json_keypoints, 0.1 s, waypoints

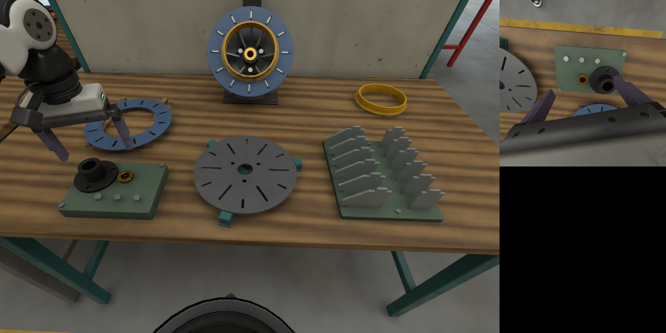R 672 182 166, 0 0 -100, 0 100 0, 110. Base. Camera 247 -21 500, 66 -18 -73, -26 -97 0
{"arm": {"points": [672.4, 182.1, 285.8, 671.8, 116.5, 166.2, 672.0, 246.5, 165.5]}, "base": [0.0, 0.0, 0.000]}

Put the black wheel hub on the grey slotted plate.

{"arm": {"points": [678.1, 203.7, 283.1, 678.1, 138.6, 163.2, 678.1, 268.6, 163.1]}}
